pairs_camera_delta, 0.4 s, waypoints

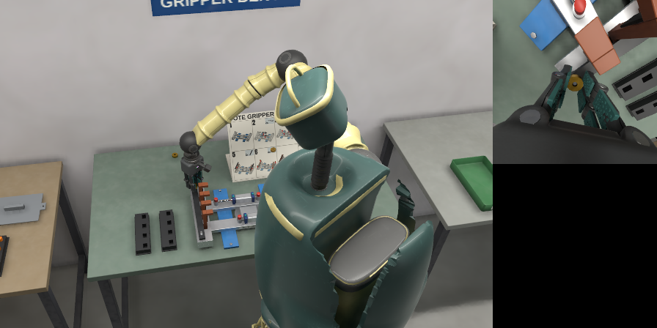R -218 85 2063, -1 73 69, -68 49 -54, 23. Base. Camera 1568, 2 -73 -68

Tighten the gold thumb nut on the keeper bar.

position x=+0 y=+0 z=+0 rotation rx=-0.6 ry=+34.4 rz=+32.4 grip=-8 | base forward=+0 left=+0 turn_left=+0.0
